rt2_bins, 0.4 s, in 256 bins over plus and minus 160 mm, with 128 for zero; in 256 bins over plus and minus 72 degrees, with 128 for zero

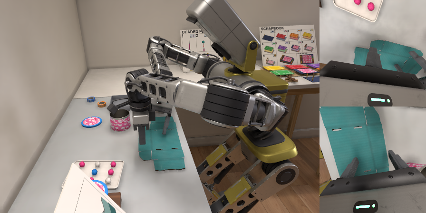R 374 2 831, 30 40 -87, 95 -8 29, 87. L 425 142 879, 0 0 -100, -7 -100 0, 0. Base. Camera 462 788 1321, -13 -89 -44, -99 16 -3

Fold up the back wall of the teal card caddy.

0 127 128 129 128 124 128 46 128 128 128 128 128 128 255 128 128 128
